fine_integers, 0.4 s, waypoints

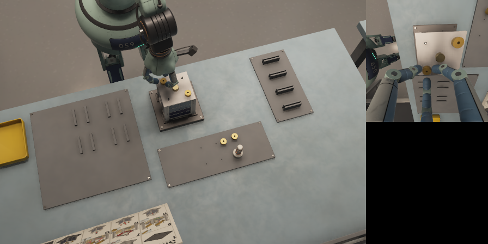R 352 52 142, 0 0 -100, 85 -53 -1, 25, tips 0 -20 147, 18 10 147, -18 10 146. Base. Camera 934 -64 1136, -39 12 -91, 29 96 0
35206,5197,14215,-27469,-15141,44,2482,0,-2040,14691,1754,1003,14681,-1806,997,14628,0,0,0

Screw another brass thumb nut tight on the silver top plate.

35300,5169,14237,-17701,-25947,-29,2466,0,-2036,14696,1744,990,14685,-1832,997,14624,-6,12,-1
